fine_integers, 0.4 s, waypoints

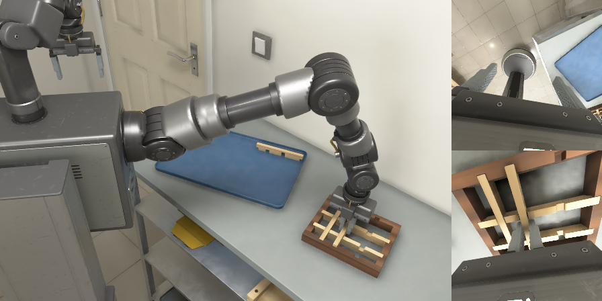R 32 -747 34, 0 0 -100, -67 -74 0, 11. L 457 -22 340, 0 0 -100, 0 -100 0, 110. Base. Camera -700 -297 938, 77 -11 -62, -13 -99 1
3236,-74652,3420,-29276,11312,-39,1070,45686,-2169,33987,-31406,-9,7,11000,0,0,0

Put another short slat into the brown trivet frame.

3240,-74664,2855,-29290,11295,-44,0,45690,-2172,33987,-31409,-9,6,11000,5,3,5
